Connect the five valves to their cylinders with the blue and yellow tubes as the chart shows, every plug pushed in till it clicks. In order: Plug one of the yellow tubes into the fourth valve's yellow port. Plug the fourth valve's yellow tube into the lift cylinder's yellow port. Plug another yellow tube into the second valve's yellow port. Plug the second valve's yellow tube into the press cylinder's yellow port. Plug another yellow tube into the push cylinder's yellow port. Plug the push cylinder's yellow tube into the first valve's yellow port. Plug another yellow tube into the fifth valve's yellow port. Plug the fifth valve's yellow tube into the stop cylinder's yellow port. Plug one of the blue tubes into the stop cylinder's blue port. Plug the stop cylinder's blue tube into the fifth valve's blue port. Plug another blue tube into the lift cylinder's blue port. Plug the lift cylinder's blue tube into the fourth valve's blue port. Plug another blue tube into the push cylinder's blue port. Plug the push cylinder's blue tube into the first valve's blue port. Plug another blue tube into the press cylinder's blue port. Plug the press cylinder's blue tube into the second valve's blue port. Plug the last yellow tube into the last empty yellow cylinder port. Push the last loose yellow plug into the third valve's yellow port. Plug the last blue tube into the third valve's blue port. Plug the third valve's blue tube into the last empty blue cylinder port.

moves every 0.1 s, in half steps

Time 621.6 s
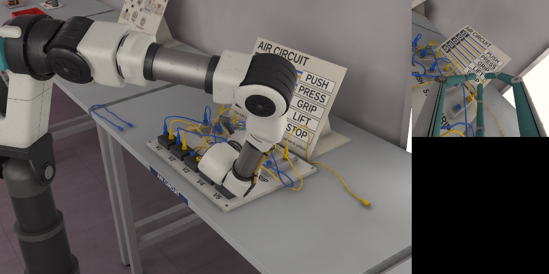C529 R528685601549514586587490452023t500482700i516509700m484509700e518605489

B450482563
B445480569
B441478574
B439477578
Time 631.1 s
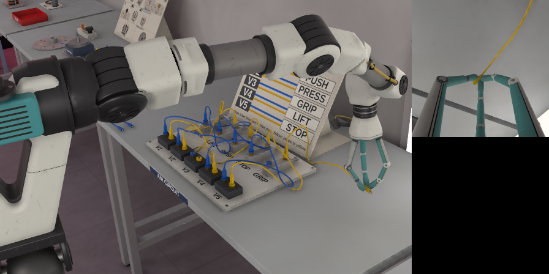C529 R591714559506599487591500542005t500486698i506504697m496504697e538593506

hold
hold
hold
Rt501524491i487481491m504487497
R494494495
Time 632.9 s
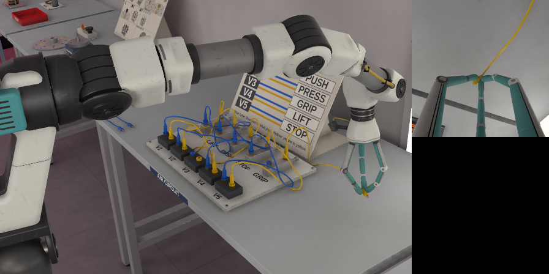C529 R588714554505599487593500536005t500487698i506505697m496504697e533592505

R490494497 B538522469
R492496497498502500500 B542525466
B546527462
B550529459
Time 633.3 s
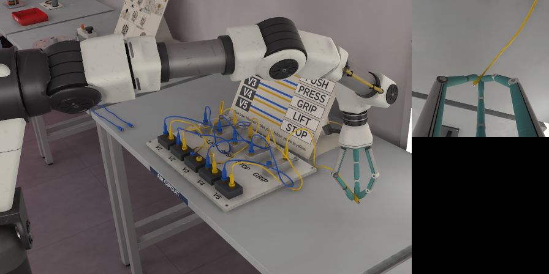C529 R581713548504599486597500525005t500487698i506505697m496504697e522592504

R494496497 B554531456
B557533454
R494496497500500500500 B560535452
B562536450
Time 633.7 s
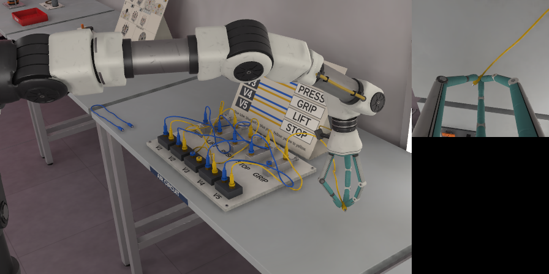C529 R571714540502599486599500512005t500487698i506505697m496504697e507593506

B563536449
R496496500 B564536448
R498498500 B564536448
B564537448
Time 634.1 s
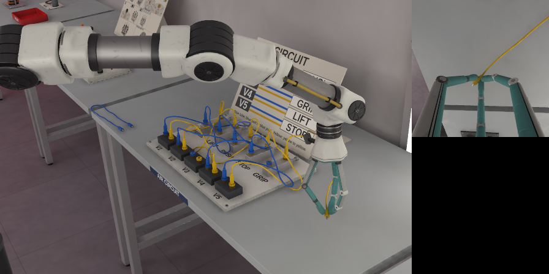C529 R559713534500599486600500496005t500487698i506505697m496504697e491593510

B564537448
B563536449
R496496500 B560534451
B558533453
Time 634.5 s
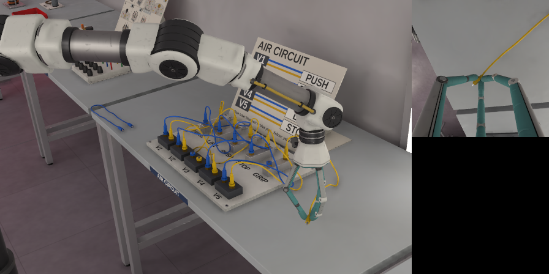C529 R547713529498599486598500481005t500487698i506505697m496504697e475593516

B556532455
B552531457
B548529460
B545526463
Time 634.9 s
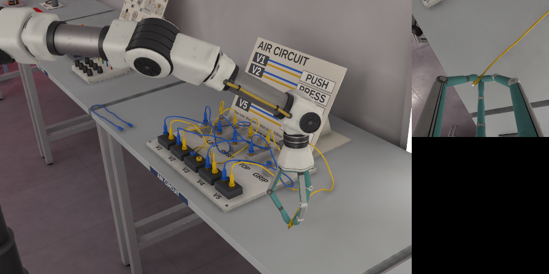C529 R536714527496599486595500469005t500487698i506505697m496504697e463594523

B541523467
R498498500 B535521471
B530518475
B525515480
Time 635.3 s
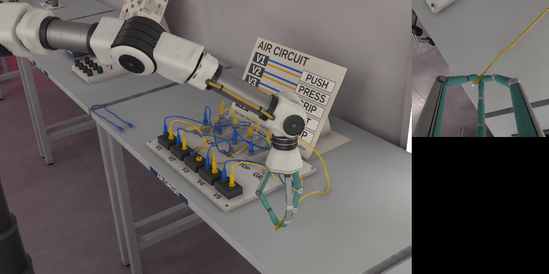C529 R529714526495599487592500461005t500487698i506505697m496504697e456594529

B519512484
B513509488
B508505493
hold
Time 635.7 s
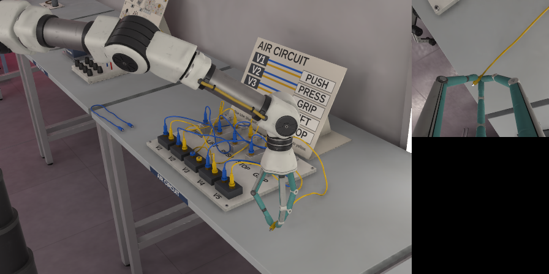C529 R526714525494599487591500458005t500487698i506505697m496504697e453594531

hold
hold
hold
hold
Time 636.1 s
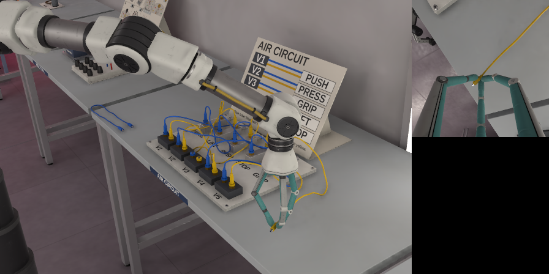C529 R527714525494599487591500458005t500487698i506505697m496504697e453594531

hold
R505482507505502494500
R517470514509504491500
R532450524516508484500
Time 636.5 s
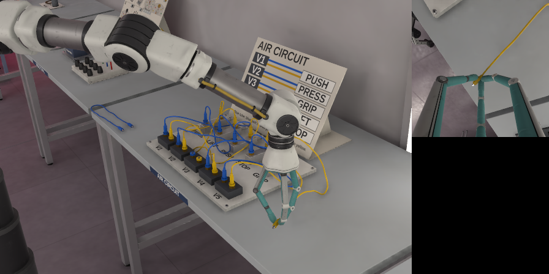C529 R529712527497599490590498457005t500487698i506505697m496504697e452592530

R541436531523510478500
R548422542527512473500
R549412550530512467500
R544408557532514465500
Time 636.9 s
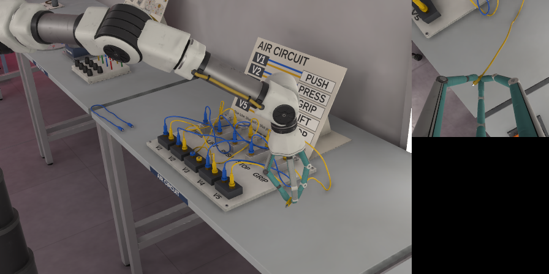C529 R539700534512599504587491451005t500487698i505505697m497505697e449585525

R535406562532512463500
R524406571532512463500t500518494i482488491m517487491
R514406576532510461500t500519493i480487490m519486490
R503406585532510461500t500522492i477485488m522484488
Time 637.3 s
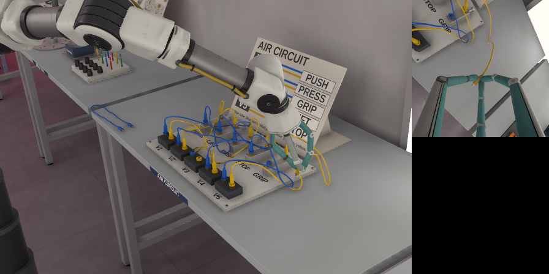C529 R545685547533592519581483443004t500488698i505505697m497505697e442575517

R492408590532510461500t500519493i480487490m519486490
R481408599530508461500t500522492i477485488m522484488
R470410603528506461500t500524490i474483485m525482485
R460414608528506463500t500525490i472482484m527481484
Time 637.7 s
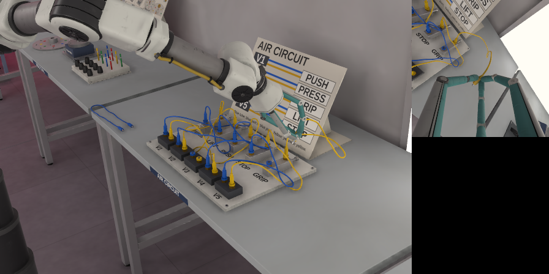C529 R544669564553578531573476436004t500489697i505505697m497505697e433567509

R453418612526504465500
R447424615524504466500
R443428616522502468500t500522491i476483486m524483486
R437434616522502468500t500520493i478484488m522484488
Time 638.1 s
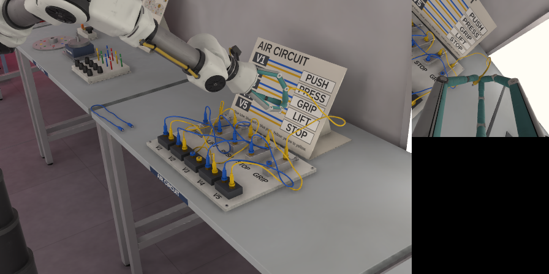C529 R537657582568563539567471431004t500489697i504505697m496505697e429558509

R431438617521502470500t500518494i481486490m519486490
R425444614519502472500t500517494i483487491m517487491e515476530
R419450616519500472500
R411462613519500474500i483488491
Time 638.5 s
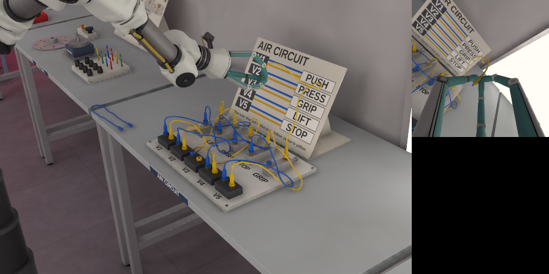C529 R526647601577547544561468427004t500488698i505505697m496505697e430551515

R404472608519500474500
R394488599519500476500
R388506588519502476500
R382532569519502478500
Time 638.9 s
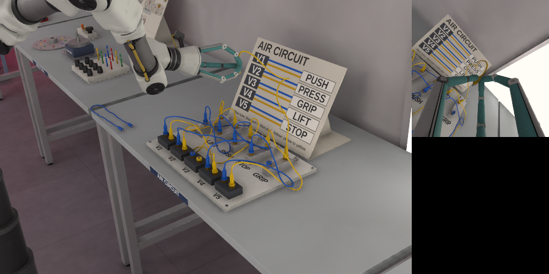C529 R509645618582531548557468424004t500488698i505505697m496505697e437556520

R380554549520502480500t500519493i481487490m519486490
R385578521518500486500t500521492i478485488m522484488
R392592498517500488500t500517494i483488491m517487491
R404604479515500492500t500518493i481487490m519486489
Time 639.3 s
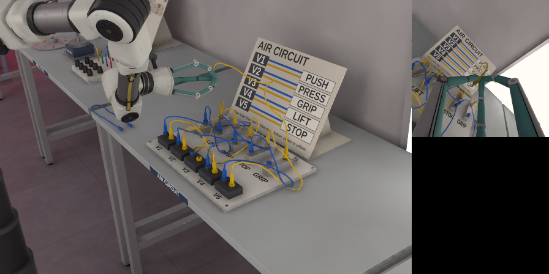C529 R491657622584520550554471421004t500488698i505505697m496505697e448575526

R413612468515500494500t500517494i483488491m517487491
R424620461514500498500
R434624458514500500500
R448624462514500502500
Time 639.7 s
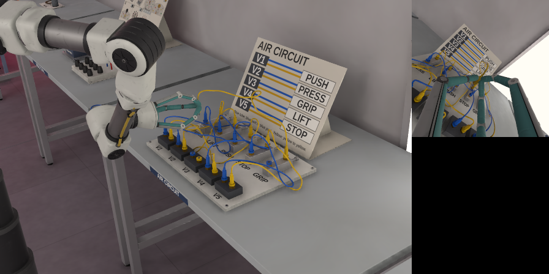C529 R480676616584514552554477419004t500488698i505505697m496505697e453595532

R461622470512500501500
R476612481
R487602491504500502500
R494584497e495564526
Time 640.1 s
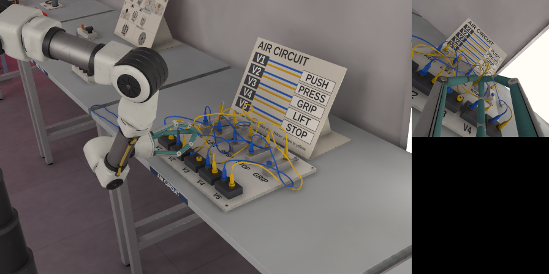C529 R476695613584512553554481418004t500488698i505505697m496505697e452613536

R498570500
R498550502
R498536500
R496520500
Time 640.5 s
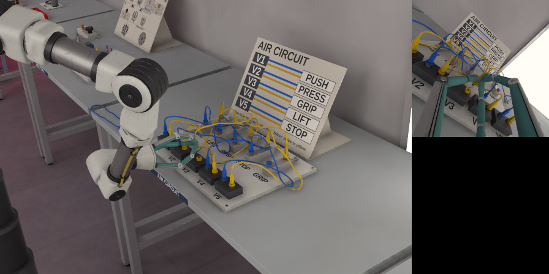C529 R476703613584513553554482418004t500488698i505505697m496505697e452620539

hold
hold
R498498500
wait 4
R500498498
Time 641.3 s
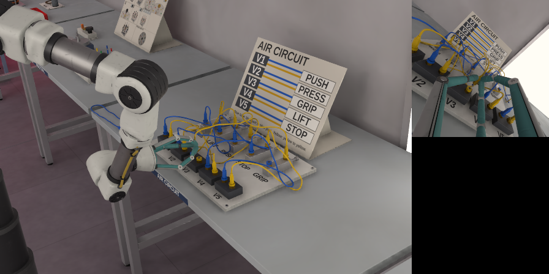C529 R476704613584513552554482418004t500488698i505505697m496505697e451621540

R502498498
hold
hold
hold
R498500500502500500500
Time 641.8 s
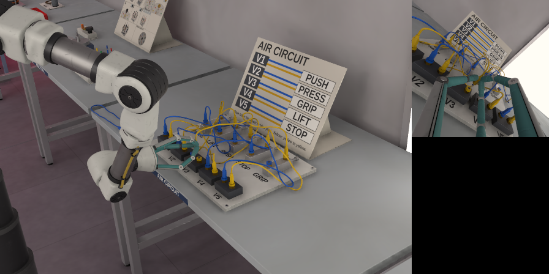C529 R477705612584513552554482418004t500488698i505505697m496505697e452621540

R498504500502500502500
R500508498504502504500
R500510498506502505500
R502512498506502505500
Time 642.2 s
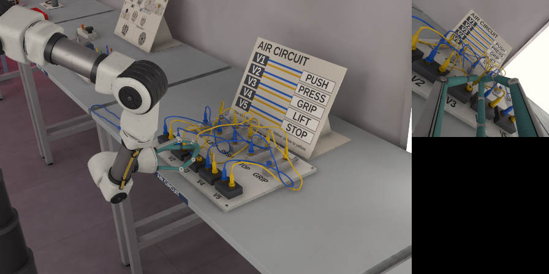C529 R477706612584514552554485417004t500488698i505505697m496505697e451622540

R502510500506500505500
R504508500
R506506503502500502500
R506506503
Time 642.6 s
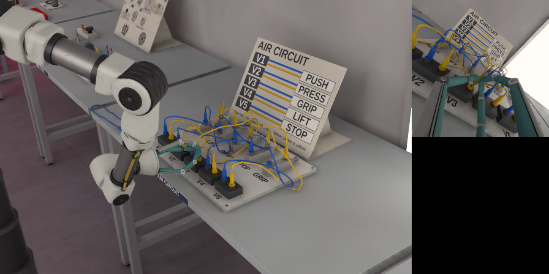C529 R478708612584514552554487417004t500488698i505505697m496505697e451622540

R506506505
R504506502
R500506500
R496506500
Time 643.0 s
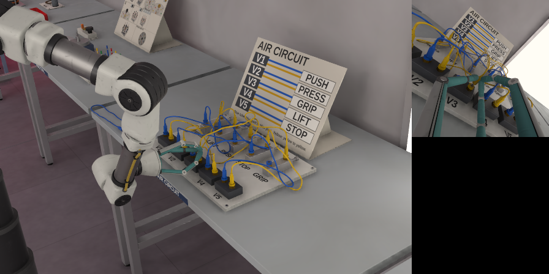C529 R479709613584514552554487417004t500488698i505505697m496505697e451623540

R496508498t500520493i479486489m521485489
R496510500t500523491i476484487m524483486
R496512498t500525490i473482485m527481484
R496514498i473482484
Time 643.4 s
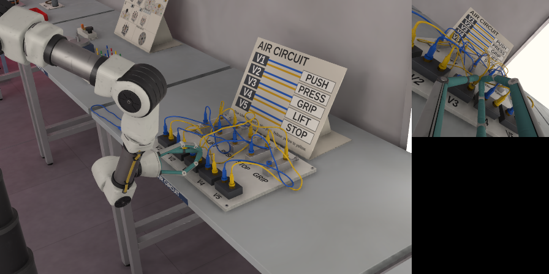C529 R479710613584513552554488417004t500489697i505505697m497506697e451624541

R496516498m526481484
R496518498
R496518496
R498518496
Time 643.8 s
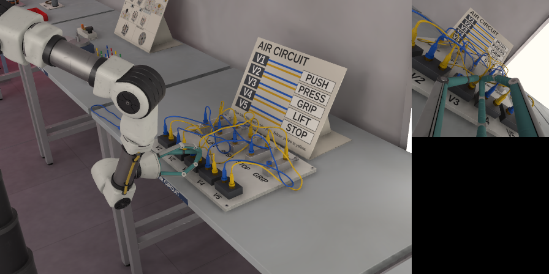C529 R478711612584513552554488417004t500490697i506506697m499506697e450625541

R500518498
R504516500t500522491i472482485m523482486
Rt500524490i469483483m522483486
R504514498
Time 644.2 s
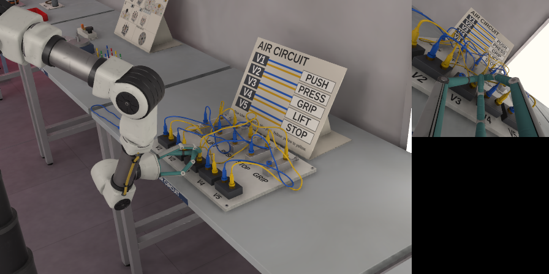C529 R478711613584513553554488417013t500493695i508507699m518490685e450626541

Ri468481482m510493494
R504516496m499501502
R505516494
hold
R505514494
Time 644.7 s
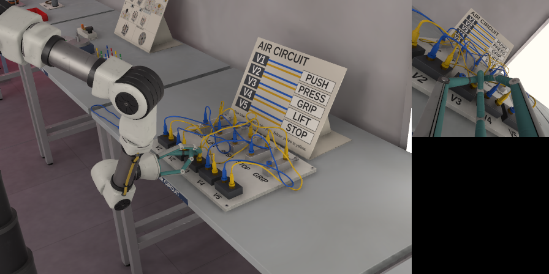C529 R478711613584512553554488417014t500494695i508508699m520489685e450627541

R505506494
R504498496
R504492496
R504490498t500517494i471480483m502498499
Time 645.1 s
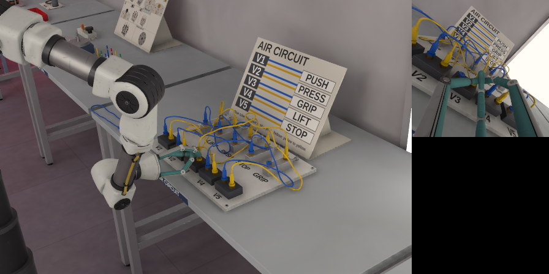C529 R478712612584514552554488417007t500500693i498507696m520491685e451625541

Rt500516495i476479485m503496499
Rt500487507i508497504m477510515
Rt500491506i514497508m476511515
Rt500494505
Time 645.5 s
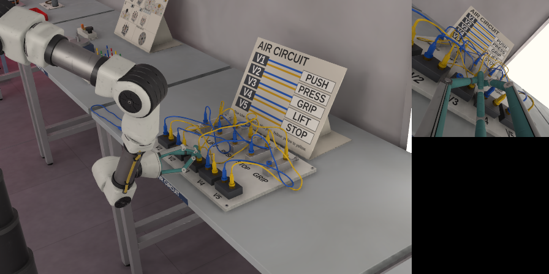C529 R479710612584515552554487417006t500496697i495504697m515493691e451624540

Rt500500502
Rt500499501i504495501m486506507
R498498502t500500499i503494500m487505506
Rt500499500m486505506
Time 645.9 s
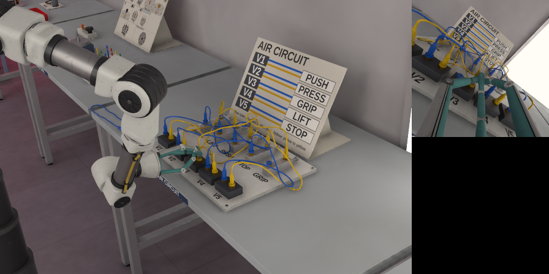C529 R478710612584515552554487417004t500497698i496505698m515494692e451624540

Rt500501500i502494500m487505506
Rt500501500i502494500m488504506
Rt500500499
Rt500499500i504495500m487505506
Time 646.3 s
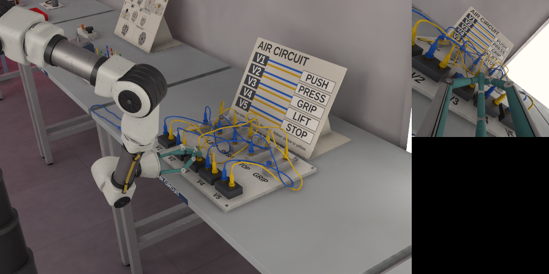C529 R478710612584515552554487417004t500497698i495505698m515494692e451624540

Ri503495500m487505506
Rt500501500i502494499m488504505
R496498500i501496500
R492498497t500497500i506498500m484507506
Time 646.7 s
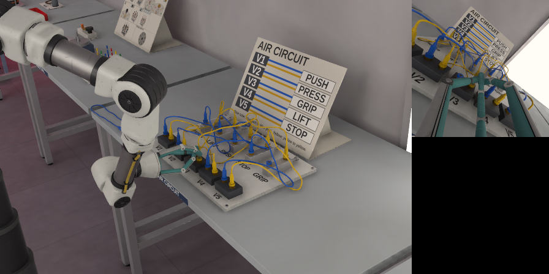C529 R478710612584514552554487417005t500497698i495505698m515494692e451624540

R487498494502500500500t500496501i508500501m481508507
R480496496502502500500t500490501i515504502m475512508
R476496497504502500500t500488500i517505501m473513506
R478496502t500488500i515503500m476513505
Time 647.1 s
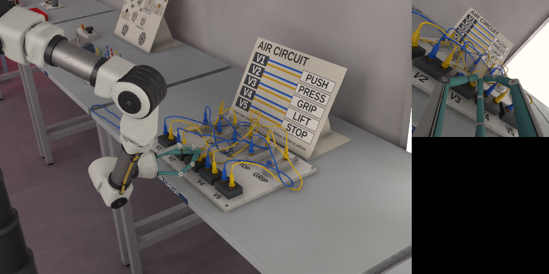C529 R476710612584514552554488416012t500486699i510509699m492504699e450625540

R481496504
R485496506
R489496505i501499500
hold
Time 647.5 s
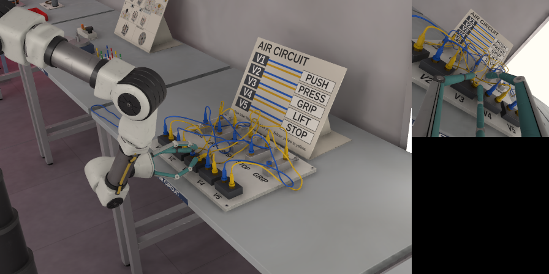C529 R474710612584514552553489416031t500478700i519512699m481511700e450626541

hold
hold
Rt500504500i497498500m503498500
Rt500508498i491495497m510494497
Rt500501500i500500501m501500500
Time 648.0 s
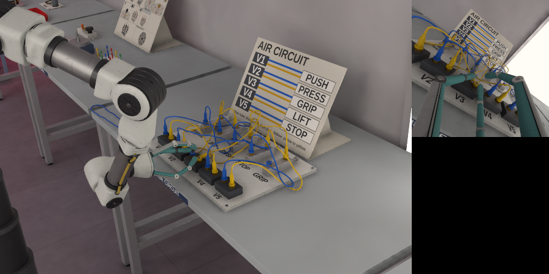C529 R474710613584514552553489416022t500482699i515509699m485508699e450626541

Rt500499501i501500501m499501501
R494496497t500498501m497502501
R483494490
R470486483
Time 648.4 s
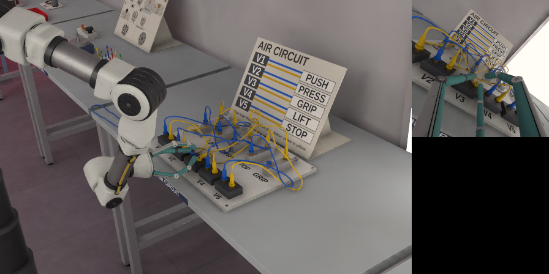C529 R473710612584514552553489416024t500482700i516509700m485509699e450626541

R456466475
R453438473
R456404475
R466386480500500502500
